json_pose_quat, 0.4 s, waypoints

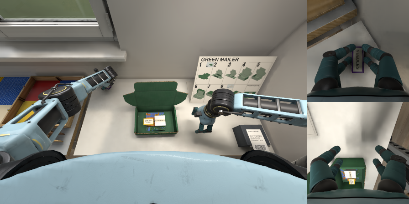R 298 -231 914, 0 0 -100, -100 -3 0, 78, tips 19 -47 131, 19 47 131, -19 47 131, -19 -47 131. L 620 354 806, 31 51 -81, 86 -51 0, 12, tips 19 16 130, 19 -13 129, -19 -22 131, -19 22 132. Base. Head 0 62. Camera 118 -1 1473, 47 0 -88, 0 -100 0
{"right": {"position": [0.298, -0.231, 0.914], "rotation": [0.001, -0.718, 0.696, 0.001], "gripper": 0.078, "thumb": [0.019, -0.047, 0.131], "index": [0.019, 0.047, 0.131], "middle": [-0.019, 0.047, 0.131], "ring": [-0.019, -0.047, 0.131]}, "left": {"position": [0.620, 0.354, 0.806], "rotation": [0.152, -0.827, -0.469, -0.271], "gripper": 0.012, "thumb": [0.019, 0.016, 0.130], "index": [0.019, -0.013, 0.129], "middle": [-0.019, -0.022, 0.131], "ring": [-0.019, 0.022, 0.132]}, "base": [0.000, 0.000, 0.000], "head": [-0.001, 1.083]}

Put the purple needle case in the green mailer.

{"right": {"index": [0.019, 0.048, 0.131]}, "left": {"position": [0.566, 0.334, 0.857], "gripper": 0.020, "thumb": [0.019, 0.019, 0.131], "index": [0.019, -0.018, 0.131], "middle": [-0.019, -0.013, 0.131], "ring": [-0.019, 0.013, 0.131]}}
